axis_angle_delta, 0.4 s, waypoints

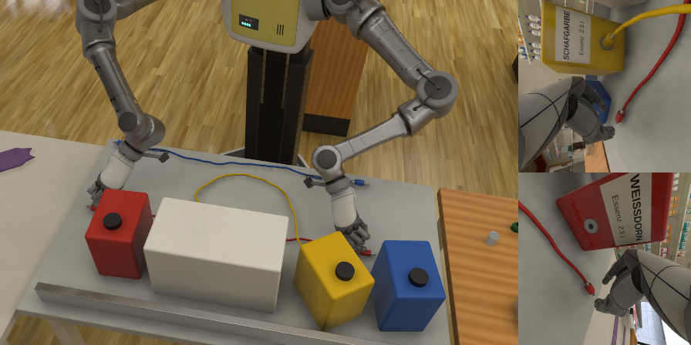R 763 -228 54, 12 -62 -78, 99 17 2, 19, tips 14 26 134, 16 76 136, 7 47 80, -11 43 71. L 634 472 53, -11 67 -73, -98 -18 -2, 20, tips 14 -25 134, 17 -76 136, 7 -47 80, -10 -43 71. Base. Camera 1415 420 1076, -65 -20 -74, -34 94 5

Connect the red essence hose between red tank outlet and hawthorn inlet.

right position: 1.5 -0.7 -4.0; rotation: -0.05 0.14 0.99 1.2; gripper: 1.9; thumb: -0.1 0.0 0.0; index: 0.0 0.0 0.0; middle: -0.1 0.0 0.0; ring: 0.0 0.0 -0.1
left position: 0.8 1.2 -3.9; rotation: 0.07 -0.90 -0.43 0.8; gripper: 2.0; thumb: 0.0 0.1 0.0; index: 0.0 0.0 0.0; middle: 0.0 0.0 0.0; ring: 0.0 0.0 0.0
base: 0.0 0.0 0.0
